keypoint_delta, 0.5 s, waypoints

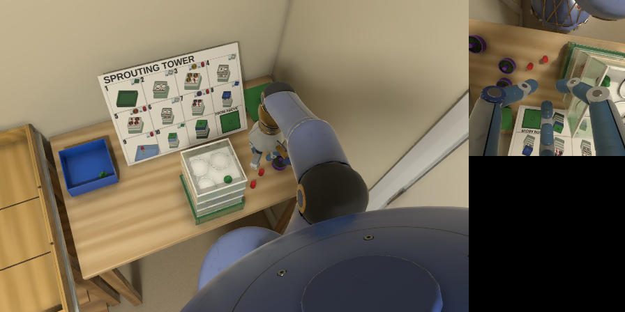R 145 854 491, -1 100 0, -100 -1 -4, 30, tips 0 -23 147, 19 11 146, -20 11 146. Base. Camera 1047, 7 86 50, 100 -9 0

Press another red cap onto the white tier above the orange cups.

R501640499507499502498500502t500499500i500500500m501500500
